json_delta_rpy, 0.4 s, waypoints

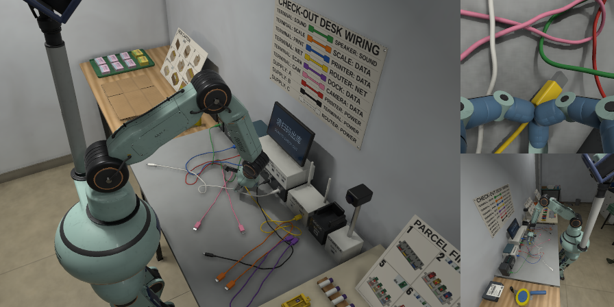R 498 57 23, 10 49 -87, 93 27 25, 2, tips 0 -11 131, 7 2 129, -7 5 132. Base. Camera -78 -919 1112, 36 68 -63, 88 -47 0

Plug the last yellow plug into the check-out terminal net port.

{"arm": {"position": {"x": -0.9, "y": 0.2, "z": 16.8}, "rotation": {"roll": 0.0, "pitch": 0.1, "yaw": 0.1}, "grip": 0.00, "thumb": {"thumb_x": 0.0, "thumb_y": 4.0, "thumb_z": -2.7}, "index": {"index_x": -2.1, "index_y": 0.0, "index_z": -0.4}, "middle": {"middle_x": 7.0, "middle_y": -4.9, "middle_z": -5.0}}, "base": {"forward": 0.2, "left": 0.0, "turn_left": 0.0}}
